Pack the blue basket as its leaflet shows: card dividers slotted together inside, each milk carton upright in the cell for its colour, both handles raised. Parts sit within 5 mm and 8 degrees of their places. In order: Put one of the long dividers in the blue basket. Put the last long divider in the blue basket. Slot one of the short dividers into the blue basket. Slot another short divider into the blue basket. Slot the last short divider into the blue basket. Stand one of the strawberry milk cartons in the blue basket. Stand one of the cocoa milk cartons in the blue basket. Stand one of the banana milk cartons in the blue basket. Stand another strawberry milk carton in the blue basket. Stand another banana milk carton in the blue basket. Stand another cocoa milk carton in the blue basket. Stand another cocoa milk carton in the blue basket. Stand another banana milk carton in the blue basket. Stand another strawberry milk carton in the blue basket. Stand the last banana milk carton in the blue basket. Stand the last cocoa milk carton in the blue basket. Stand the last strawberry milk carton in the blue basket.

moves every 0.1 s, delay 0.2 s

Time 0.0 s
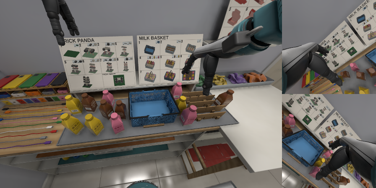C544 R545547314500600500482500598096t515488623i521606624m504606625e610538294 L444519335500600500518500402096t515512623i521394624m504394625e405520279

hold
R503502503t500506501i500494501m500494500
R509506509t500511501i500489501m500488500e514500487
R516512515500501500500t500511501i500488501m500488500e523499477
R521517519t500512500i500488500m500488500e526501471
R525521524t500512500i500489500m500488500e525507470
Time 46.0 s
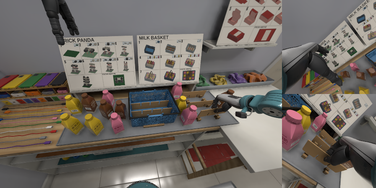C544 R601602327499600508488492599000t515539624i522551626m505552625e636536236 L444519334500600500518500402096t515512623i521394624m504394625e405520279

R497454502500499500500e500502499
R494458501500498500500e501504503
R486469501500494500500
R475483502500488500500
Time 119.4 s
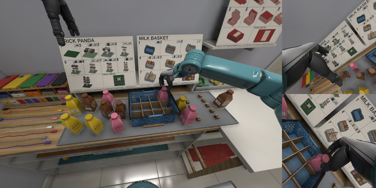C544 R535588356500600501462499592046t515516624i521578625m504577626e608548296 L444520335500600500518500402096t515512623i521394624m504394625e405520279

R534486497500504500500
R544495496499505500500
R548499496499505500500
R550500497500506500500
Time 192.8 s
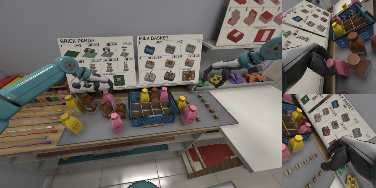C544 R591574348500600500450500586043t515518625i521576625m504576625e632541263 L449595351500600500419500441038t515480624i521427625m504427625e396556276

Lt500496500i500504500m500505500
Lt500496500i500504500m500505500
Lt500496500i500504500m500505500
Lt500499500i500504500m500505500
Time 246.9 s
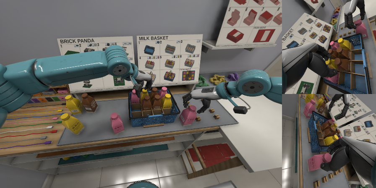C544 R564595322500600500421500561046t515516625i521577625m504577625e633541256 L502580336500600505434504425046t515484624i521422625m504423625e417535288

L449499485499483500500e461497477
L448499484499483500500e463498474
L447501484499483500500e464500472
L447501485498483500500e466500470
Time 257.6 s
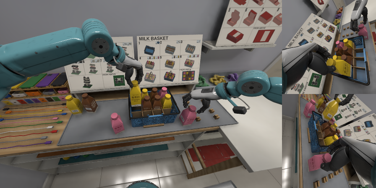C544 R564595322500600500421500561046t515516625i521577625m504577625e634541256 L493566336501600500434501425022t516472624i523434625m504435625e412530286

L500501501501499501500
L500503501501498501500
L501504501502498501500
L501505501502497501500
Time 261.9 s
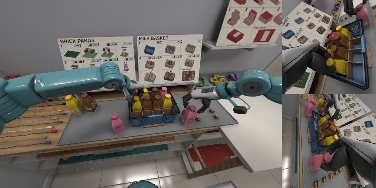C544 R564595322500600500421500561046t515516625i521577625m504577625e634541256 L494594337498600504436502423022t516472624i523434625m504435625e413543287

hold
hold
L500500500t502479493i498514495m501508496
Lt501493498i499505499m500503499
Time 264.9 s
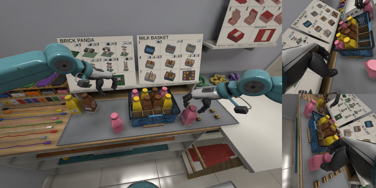C544 R565594321500600500421500561046t515516625i521577625m504577625e634541256 L458579338499600503438502422047t515484624i521422625m504422625e390537272

L450501503
L449501504499499500500e485501480
L449500504499499499500e488500482
L451498503
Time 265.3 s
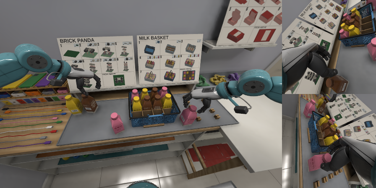C544 R565594321500600500421500561046t515516625i521577625m504577625e634541256 L437580339499600502439501421047t515484624i521422625m504422625e381539262

L451499501499499500500
L451502500499498500500
L454504501
L460507501
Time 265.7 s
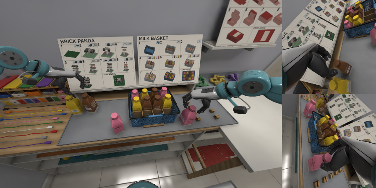C544 R564595322500600500421500561046t515516625i521577625m504577625e634541256 L416580340500600501440501420047t515484624i521422625m504422625e376541255

L474514501
L487522501
L496523501
L499519501e500503500
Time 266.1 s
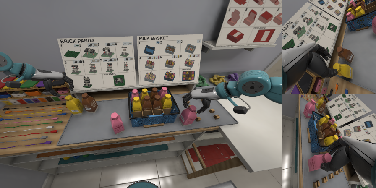C544 R565595322500600500421500561046t515516625i521577625m504577625e634541256 L402584340501600500441501419047t515484624i521422625m504422625e375543252

L501513500
L501507500
L500507499
L500508499
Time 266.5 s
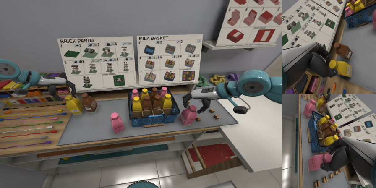C544 R564595322500600500421500561046t515516625i521577625m504577625e634541256 L401592340500600500441501419047t515484624i521422625m504422625e375545252

L500507500
L500505501
hold
L500501500
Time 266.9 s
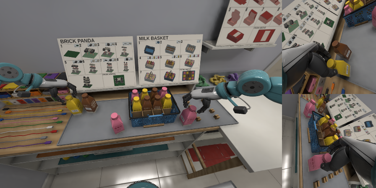C544 R565595322500600500421500561046t515516625i521577625m504577625e634541256 L401594340500600500441501419047t515484624i521422625m504422625e375546251

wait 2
R501500499
hold
R501499499
hold
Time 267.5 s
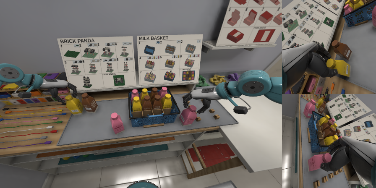C544 R565595321500600500421500561046t515516625i521577625m504577625e634541256 L401595340500600500441501419047t515484624i521422625m504422625e375547252

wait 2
Rt500506500i500495500m500496500
hold
Ri500495500m500496500
Rt500505500i500495500m500496500
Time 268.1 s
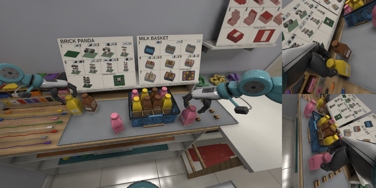C544 R565594321500600500421500561044t515517625i521576625m504577625e634541256 L401595340500600500441501419047t515484624i521422625m504422625e375547252

Rt500504500i500495500m500496500
Rt500505500i500495500m500496500
Rt500505500i500495500m500496500
Rt500505500i500497500m500496500
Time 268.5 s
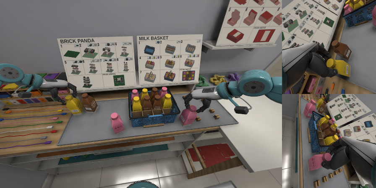C544 R565594321500600500421500561031t515524625i521569625m504571625e634541256 L401595340500600500441501419047t515484624i521422625m504422625e375547252

Rt500500499i500500499m500496501
Rt500500499m500496500
Rt500508498i500494499m500499499
Rt501519496i500487498m500497498
Rt502524493i499485496m500495497
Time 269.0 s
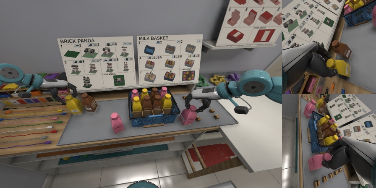C544 R565594321500600500421500561026t515525624i521568625m504566626e634541256 L401595340500600500441501419047t515484624i521422625m504422625e375547252

hold
Ri499485495m501493497
R500498500
R500493499
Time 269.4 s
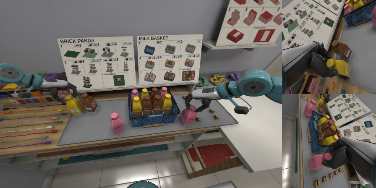C544 R565594321500600500421500561022t515528624i521566625m504566625e634541256 L401595340500600500441501419047t515484624i521422625m504422625e375547252

R500486500t503523493i499484495
R499480500t503526491i499482494m500492497
R499475500t504529489i499480493m500491497
R500471499t504530489
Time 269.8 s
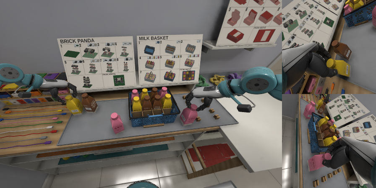C544 R565591321500600500421500561022t515528624i522566625m504566625e634541255 L401595340500600500441501419047t515484624i521422625m504422625e375547252

R500469499i498480493
R499470500m501490496
R499471501
R500471501
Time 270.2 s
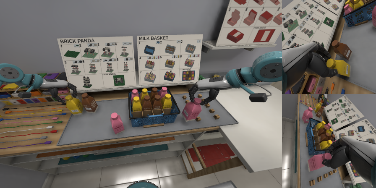C544 R565579321500600500421500561022t515529624i523566625m504566625e634540255 L401595340500600500441501419047t515484624i521422625m504422625e375547252

R501473500
R500476500
R500481501
R501487500
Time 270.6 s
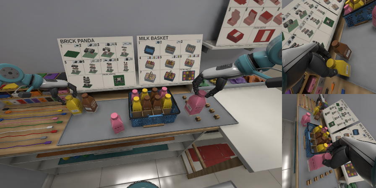C544 R565568321500600500421500561022t515529624i522566625m504566625e633539258 L401595340500600500441501419047t515484624i521422625m504422625e375547252

R498492500
R494496501
R488498503
R483499504500501500500
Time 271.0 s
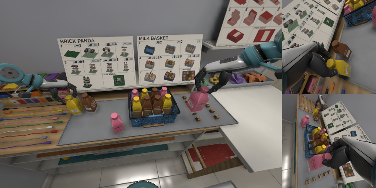C544 R564563321500600500421500561022t515529624i522566625m504566625e632539260 L401595340500600500441501419047t515484624i521422625m504422625e374547252

R479499504t505529489
R477499505500502500500
R475499506e491499522
R474500506501501500500e488498523
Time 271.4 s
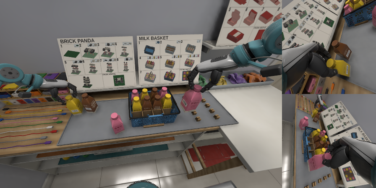C544 R557563323500600500422500562022t515529624i522566625m504566625e630540267 L401595340500600500441501419047t515484624i521422625m504422625e375547252

R474499506501502500500
R476500504
R479501503
R484502503500501500500
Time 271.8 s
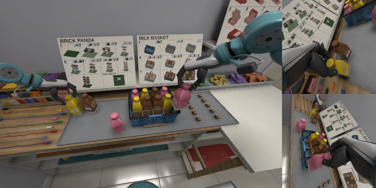C544 R546562325500600500423500564022t516529624i522566625m504566625e625540277 L401594340500600500441501419047t515484624i521422625m504422625e374546251

R489503502
R495505501
R499505500
hold
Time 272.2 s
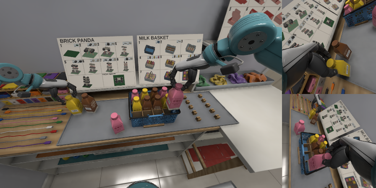C544 R540564326501600500424500565022t516529624i522566625m504566625e621540283 L401594340500600500441501419047t515484624i521422625m504422625e375546251

R500500500
hold
hold
R500501500
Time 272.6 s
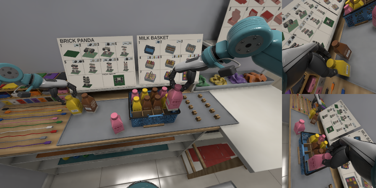C544 R540565326500600500424500565022t516529624i522566625m504566625e621541283 L401594340500600500441501419047t515484624i521422625m504422625e374546251

R500503499
R499505500
R499507500
R499509500
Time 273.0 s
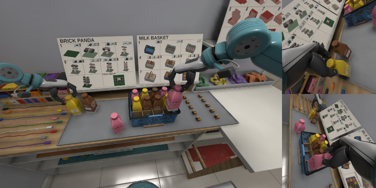C544 R540566326500600500424500565022t516529624i522566625m504566625e621541283 L401594340500600500441501419047t515484624i521422625m504422625e374546251

R500509500500501500500
R500510500
R500510500
R500510500
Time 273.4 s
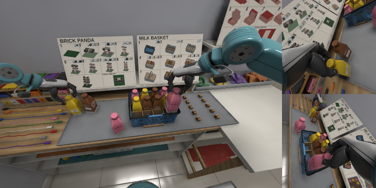C544 R540570326501600500425500566022t516529624i522566625m504566625e621542282 L401594340500600500441501419047t515484624i521422625m504422625e374546251

R501509501
R501508501
R501507500
R500505499
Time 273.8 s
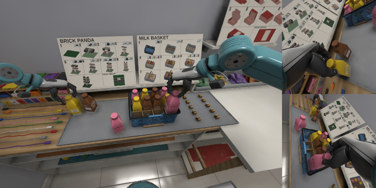C544 R540574327500600500425500566022t516529624i522566625m504566625e622544282 L401594340500600500441501419047t515484624i521422625m504422625e374546251

R500503500
hold
hold
hold
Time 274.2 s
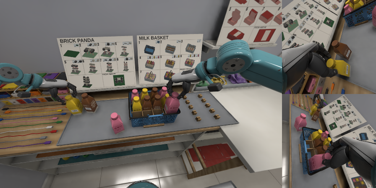C544 R540577327501600500425500566022t516529624i522566625m504566625e622545281 L401594340500600500441501419047t515484624i521422625m504422625e374546251

R499500499
R499501498
R499502499
R500503500
R500504500
